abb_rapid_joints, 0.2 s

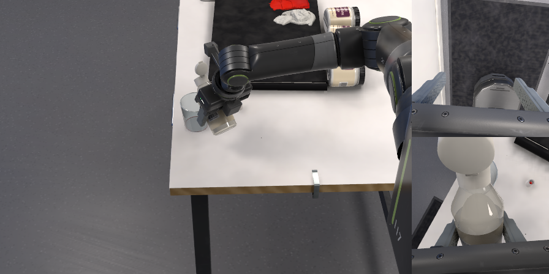R joints -11 66 93 43 -68 -116, 394 -647 87, 23 -36 -91, -84 -54 0, 57. L joints 44 9 58 11 -101 6, 641 233 67, 0 0 -100, 0 -100 0, 110. Torso joints 870. Camera 377 527 1081, 2 -74 -67, -100 0 -3
T_ROB_R: MoveAbsJ [-10.6,65.9,93.3,42.9,-68.4,-116.3], vmax, fine, tool0;
T_ROB_R: g_MoveTo 57.4;
T_ROB_L: MoveAbsJ [44.2,9.0,57.6,10.7,-100.8,5.8], vmax, fine, tool0;
T_ROB_L: g_MoveTo 110.0;
Set_torso [870.1];

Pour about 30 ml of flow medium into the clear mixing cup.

T_ROB_R: MoveAbsJ [-8.4,66.5,90.0,49.8,-71.1,-121.0], vmax, fine, tool0;
T_ROB_R: g_MoveTo 52.5;
